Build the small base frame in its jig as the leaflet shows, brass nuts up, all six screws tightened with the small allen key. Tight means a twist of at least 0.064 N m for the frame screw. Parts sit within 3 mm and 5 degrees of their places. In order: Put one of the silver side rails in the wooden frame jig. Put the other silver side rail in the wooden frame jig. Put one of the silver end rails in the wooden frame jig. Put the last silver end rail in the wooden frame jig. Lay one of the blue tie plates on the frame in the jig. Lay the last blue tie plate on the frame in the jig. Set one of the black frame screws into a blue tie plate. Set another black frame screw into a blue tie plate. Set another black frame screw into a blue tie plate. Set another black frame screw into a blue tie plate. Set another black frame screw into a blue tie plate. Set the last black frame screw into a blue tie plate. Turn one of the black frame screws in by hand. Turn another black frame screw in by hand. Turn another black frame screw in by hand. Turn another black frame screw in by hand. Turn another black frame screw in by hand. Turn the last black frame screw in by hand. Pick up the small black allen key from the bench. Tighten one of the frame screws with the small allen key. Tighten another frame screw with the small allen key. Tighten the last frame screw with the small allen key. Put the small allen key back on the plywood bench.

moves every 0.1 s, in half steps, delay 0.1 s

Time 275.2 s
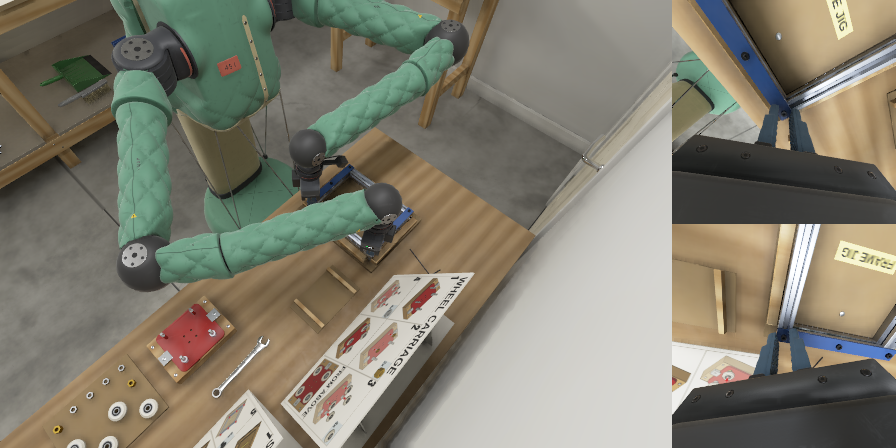C560 R524727362500600500529500596016e401684334 L484728399500600500508500400017e571664488

hold
R500498504500500500490 L498496502500502500490
R498498504500500500500
hold
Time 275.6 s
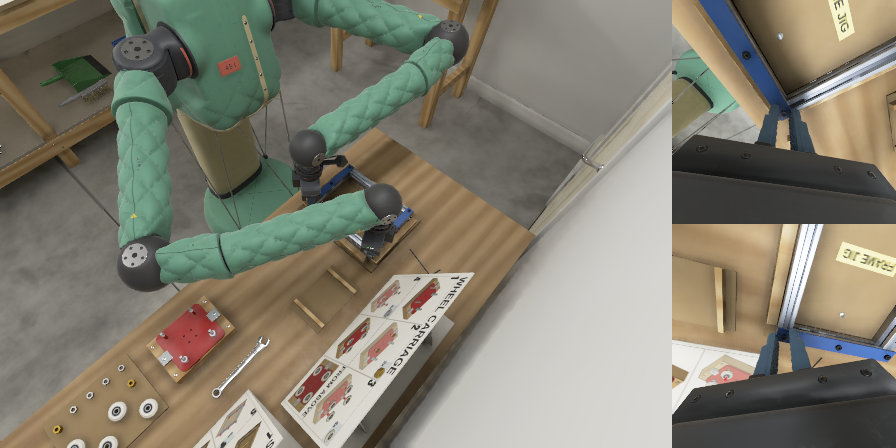C560 R524728362500600500528500596016e401684334 L483727399500600500508500400017e571664488

R500496502
hold
R500496502500500500497
L500498504498500500497
hold
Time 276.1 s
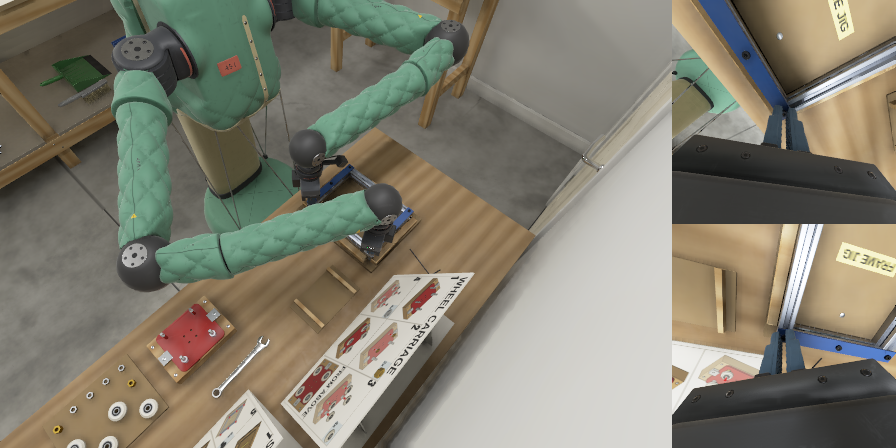C560 R524728362500600500528500596007e401684334 L483727399500600500508500400008e571664488

hold
hold
R500496502498546500500e506504502 L500498502500544500500
R500496502498590500500 L500496502500588500500
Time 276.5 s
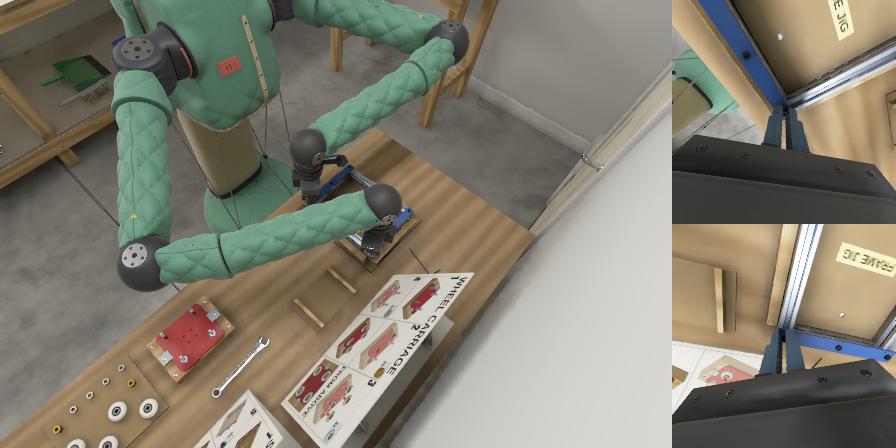C560 R524728362500600500531500595007e401684334 L483727399500600500506500400007e572664489

R500496502500610500500 L500496502500610500500
R500496502500610500500e510512503 L500496502500610500500
R500496504500612500500 L500498502500612500500
R500496504500610500500 L500498502498612500500e500504500
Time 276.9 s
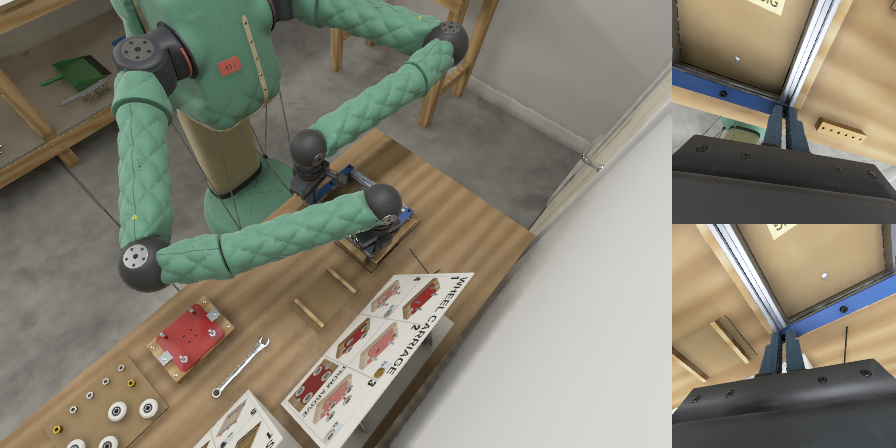C560 R524728362500600500589500545007e401685334 L483727399500600500433500425007e572665489

R500496504500610500500e510510503 L500496502498610500500
R500496504498612500500 L500496502500612500500
R500496502500610500500 L500496502500610500500
R500496502500610500500e508514504 L500498502498610500500
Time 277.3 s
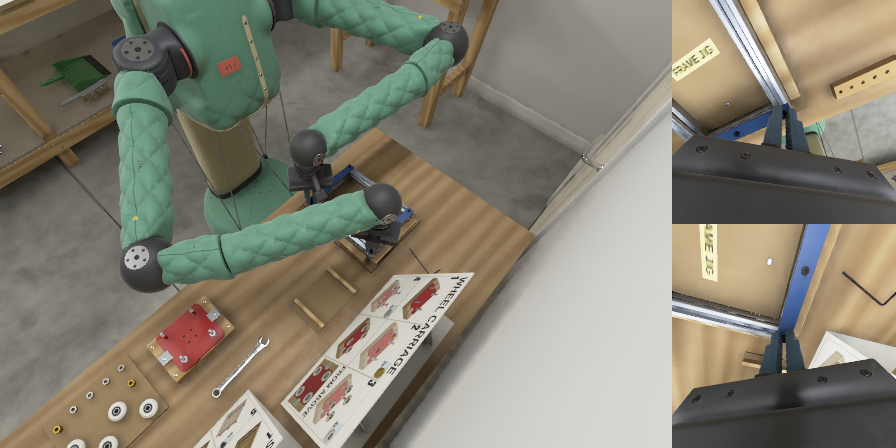C560 R524728362500600500595500467007e402686335 L483728399500600501400500496007e572665489

R500496502500612500500 L500498502498612500500
R500496502500610500500 L500496504500610500500
R500496502500610500500e508514504 L500496502500610500500
R500496502500612500500 L500498502500610500500
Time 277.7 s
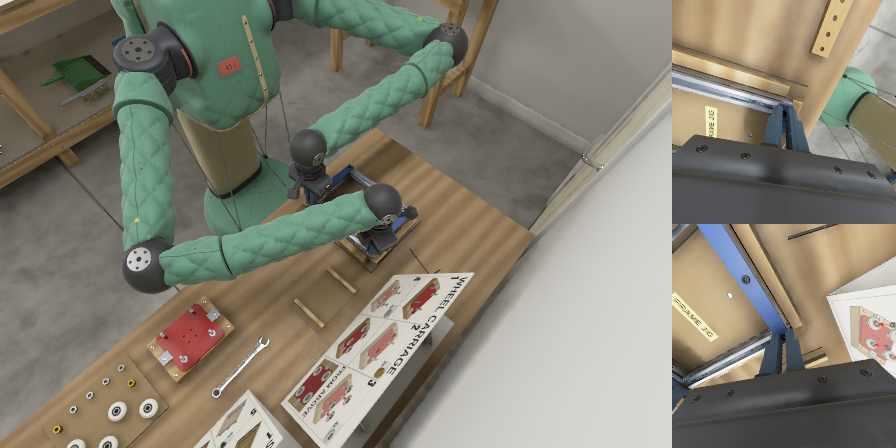C560 R524728362500600500542500409007e402689335 L483727399500600500428500569007e572666489

R500496502500612500500 L500498502498612500500
R500496502500610500500e508512504 L500496504500610500500
R500496502500608500500 L500496504500608500500
R500496502500610500500 L498496502500610500500e498504496
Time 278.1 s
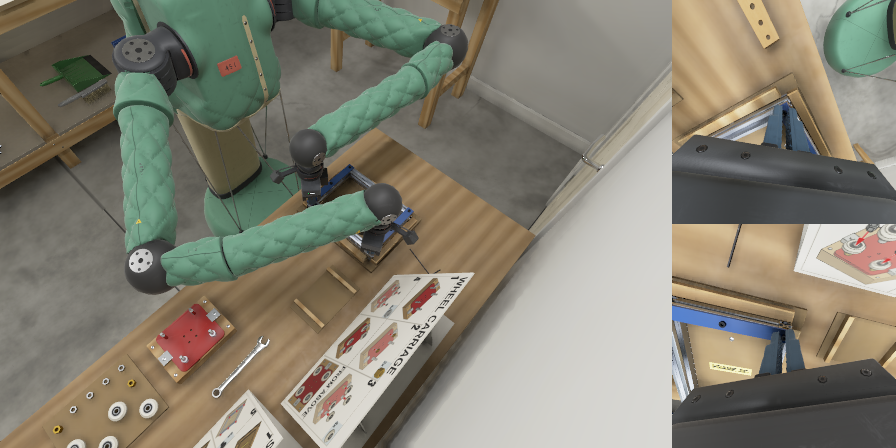C560 R524728362500600500464500407007e402690335 L484728399500600500499500600007e572667489

R500496502500612500500 L498496502500612500500
R500496502500610500500 L498496502500610500500
R500496502500610500500e506516504 L500498504500610500500
R500496502498608500500 L500496504500608500500
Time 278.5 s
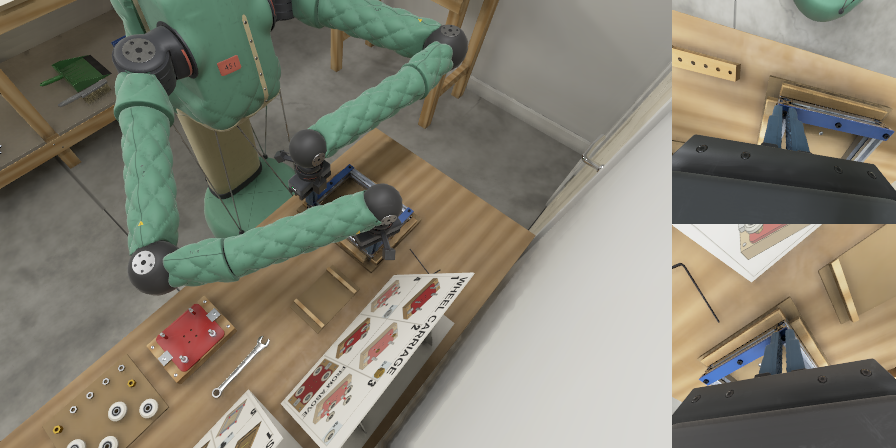C560 R524728362500600501407500463007e402693336 L483728399500600500573500569007e572667488

R500496502498610500500 L500496504500610500500
R500496502500612498500 L500496504500612500500
R500496502500610498500e508518506 L500496504500610500500e498504500
R500496502500604500500 L500496502500604500500
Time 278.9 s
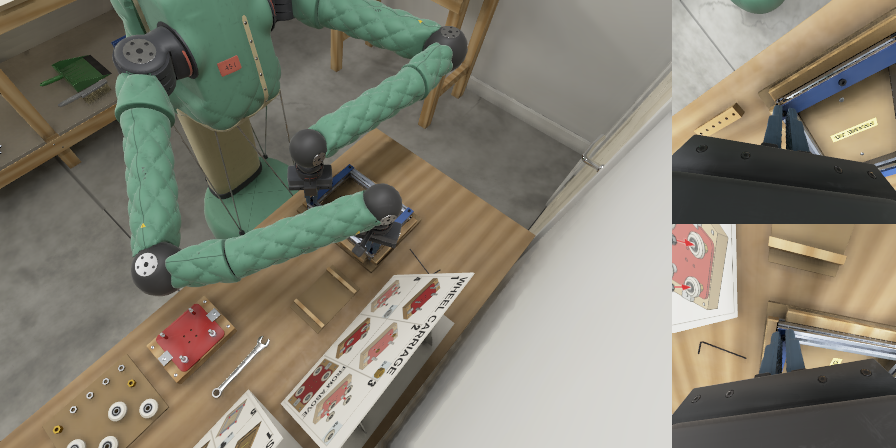C560 R524728362500600501409500541007e403696336 L483728399500600500600500495007e572669489

R500496502498564500500 L500496504500564500500
R500496502498524500509 L500496504500524500509
hold
R500496502500500500500 L500496504500500498500
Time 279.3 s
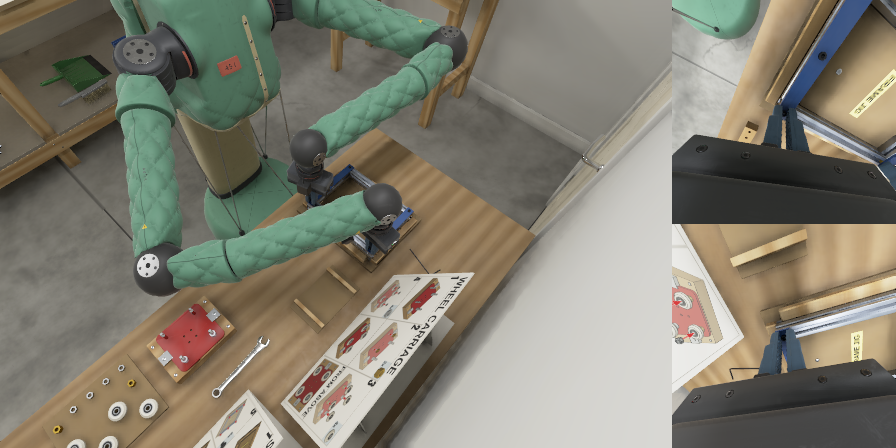C560 R524728362500600500431500573016e403698337 L483728399499600500590500457011e572668489

R500496504
R500496504500492500500 L498498502500492500500
R500496504500454500500e506492500 L498498502500454500500
R500496504500414500500 L500498502500414500500
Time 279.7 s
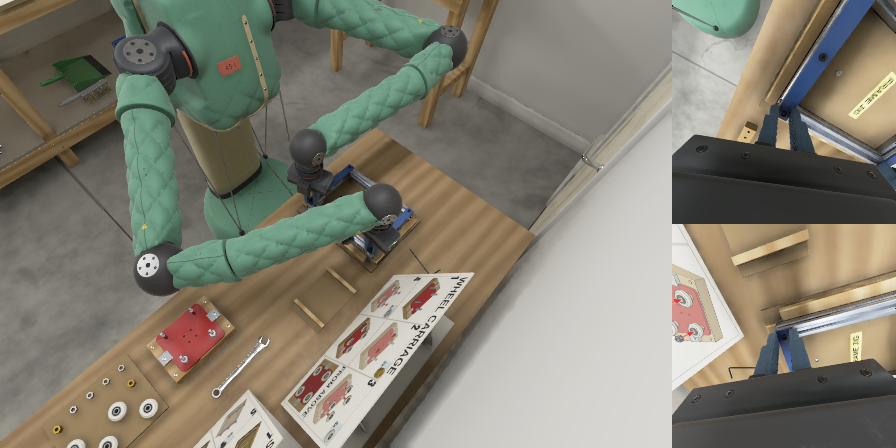C560 R524728362500600500428500569016e403697337 L483728399500600500593500462016e572668489

R498496502500394500500 L500496502500394500500
R498498502500390500500 L500496502500390500500
R500496502500390500500e504490500 L498496502500390500500e498502502
R500496504500390500500 L498498502498390500500
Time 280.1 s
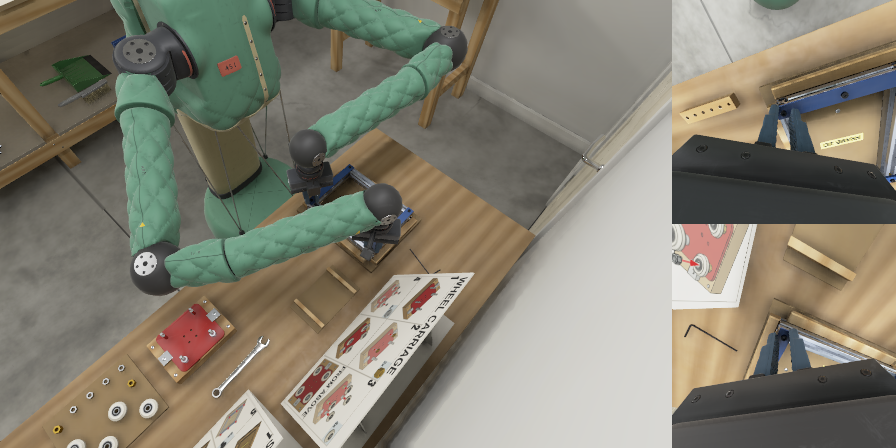C560 R524728362500600500400500500016e403695336 L484728399500600500593500536016e572668488

R500496504500388500500 L500496504498388500500
R498498504500388500500e506490500 L500498504500388500500
R500496502500392500500 L500498502500392500500
R500496500500392500500 L498498502500392500500e498502496
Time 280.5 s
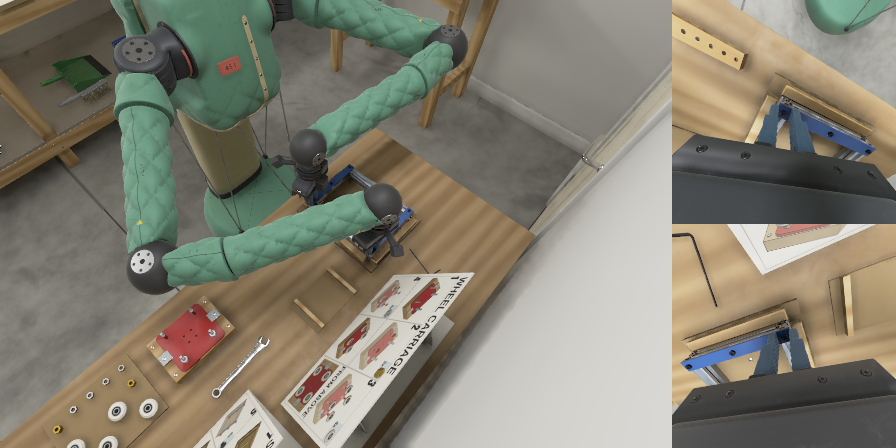C560 R524728362500600500431500428016e402692335 L483728399500600500538500592016e572668489

R500498502500388500500 L500496504500388500500
R498496504500390498500 L500496504500390500500
R498496504500388500500 L500498504500388500500
R500496502498390500500 L498496502498390500500
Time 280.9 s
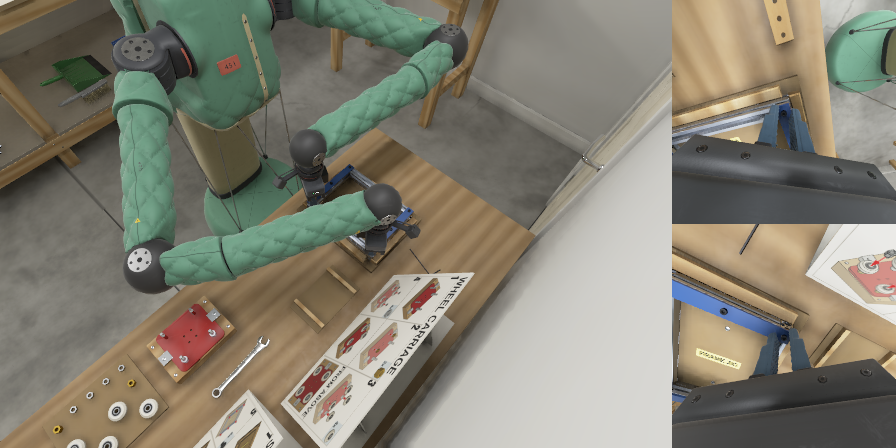C560 R524728362500600500504500400016e402689335 L483728400500600500460500592016e572667488

R500496504498390500500e508492500 L500496502498390500500e500500500
R500496504500390500500 L500498502500390500500
R500494502500388500500 L500496502500388500500
R500496502500390500500e508496502 L498496502500390500500
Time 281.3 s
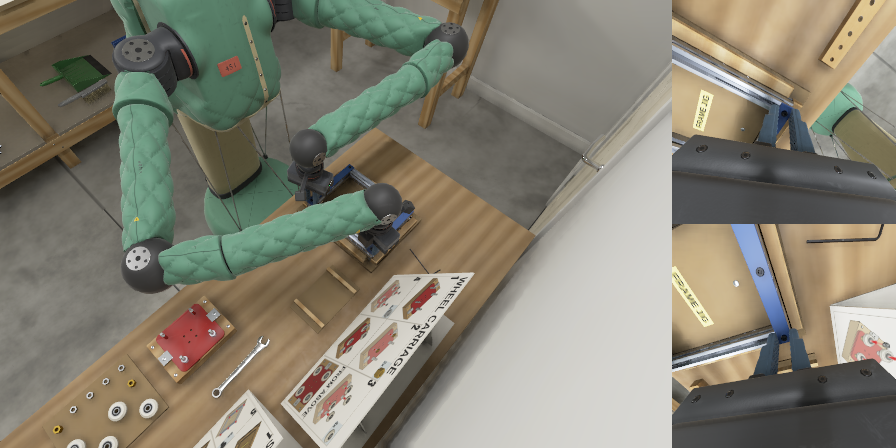C560 R524727362500600500575500434016e402687335 L484728399500600500406500534016e572666489

R498498502500390500500 L498498504500390500500
R500496504500390500500 L500498504500390500500
R500498504500390500500e508496502 L500498502500390500500
R500498504500388500500 L500496502500388500500
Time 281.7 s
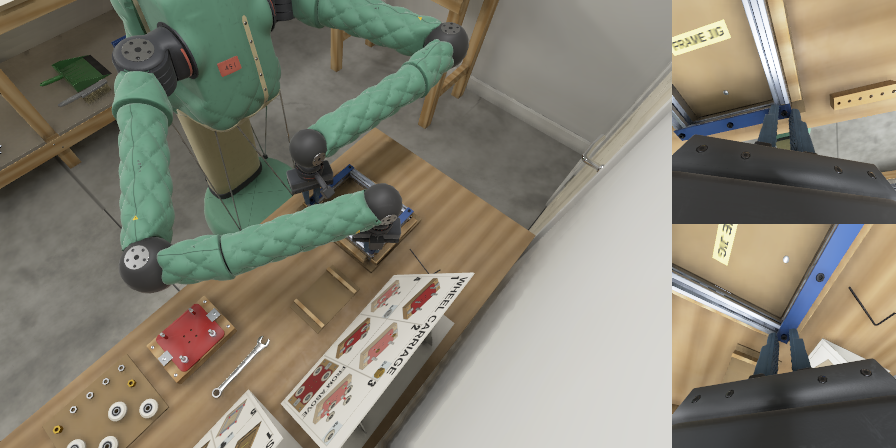C560 R524727362500600500600500508016e402686335 L484728399500600500410500456016e572666489

R500496502500390498500 L498496502500390500500e498500496
R500496502500390498500 L498496502500390500500
R498494502498390500500 L500496502500390500500
R498496504498394500500 L500498504500394500500
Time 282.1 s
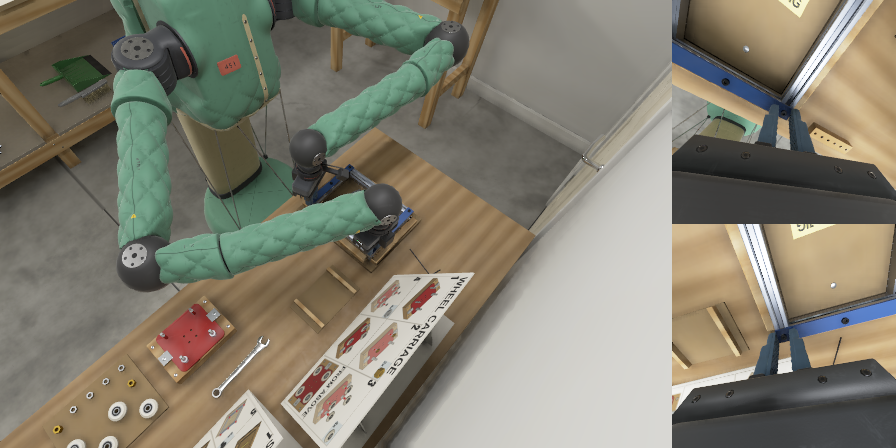C560 R524728362500600500564499577016e401684334 L483727399500600500469500405016e572665489

R500496504500432500500 L500498504500432500500
hold
hold
hold
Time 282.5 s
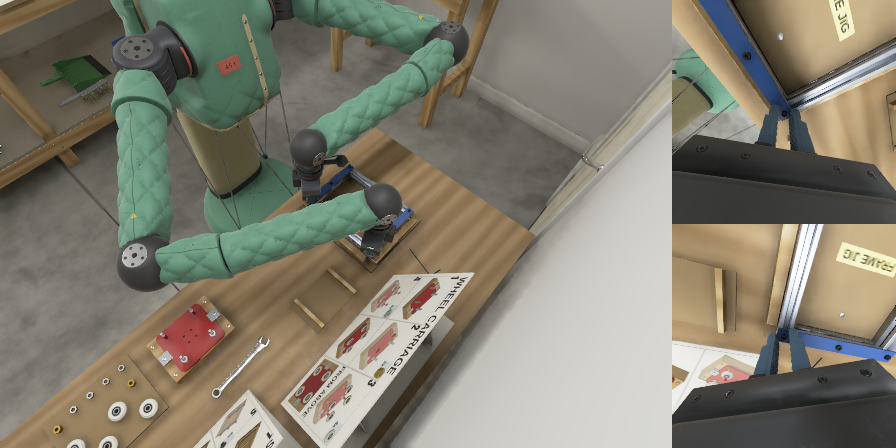C560 R524727362500600500528500596016e401684334 L483728399500600500508500400016e572665489

R500496504500500500490 L500496502500500500490
hold
hold
hold
hold
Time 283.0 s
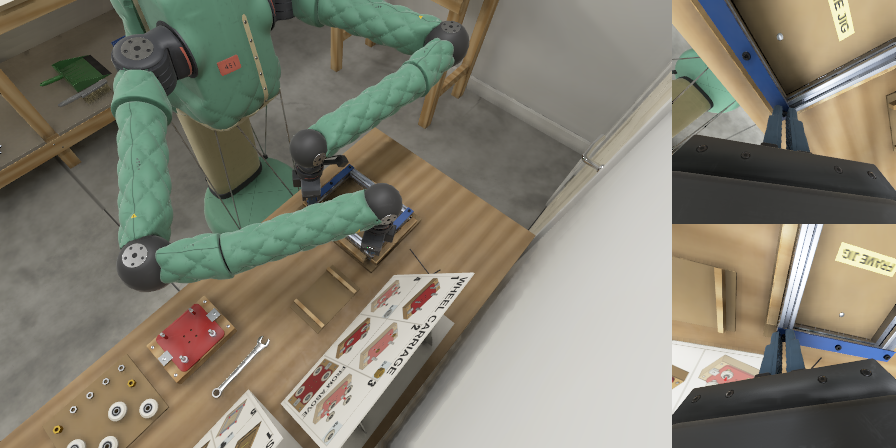C560 R524727362500600500528500596007e401684334 L484727399500600500509500400008e572665489

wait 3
R500498502500544500500e508502502 L498498502500544500500
R500498502500590500500 L498498502500590500500e498506496
R500498502498608500500 L498498502498608500500
R500498502498608500500 L500498504498608500500
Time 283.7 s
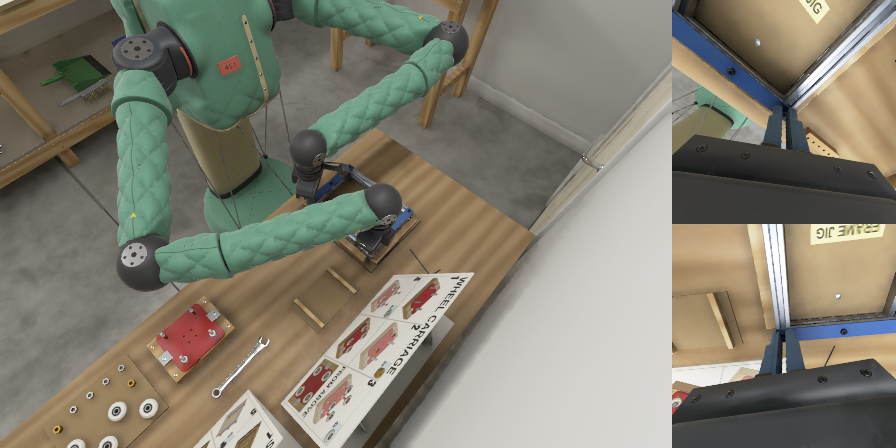C560 R524727362500600500564500577007e401683334 L483727399500600500468500405008e572665488

R500498502500612500500 L500498504500612500500
R500498502500612500500e510514503 L498496504500612500500
R500498502500610500500 L498498504500610500500
R500498502500610500500 L500498504500610500500e502506502
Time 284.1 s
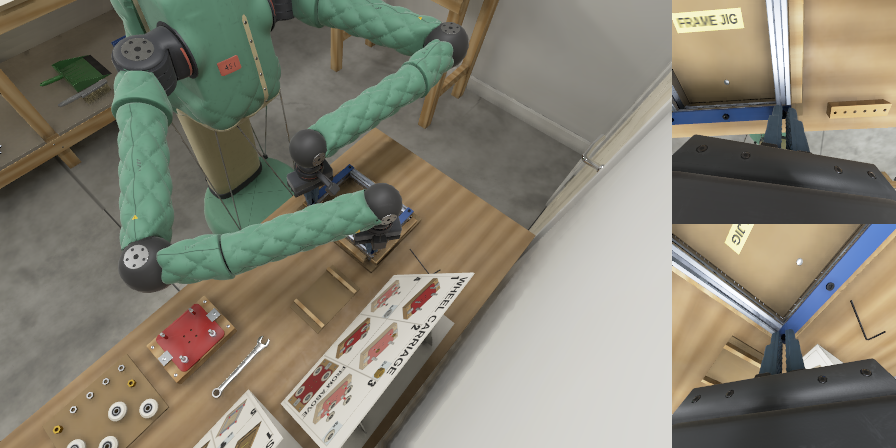C560 R524727362500600500600500506007e402685335 L483728399500600500409500458008e572666488

R500498502500610500500 L500498504500610500500
R500498502500612500500e510510503 L500498504500612500500
R500498504500610500500 L500496504500610500500
R500498502500610500500 L500496504500610500500
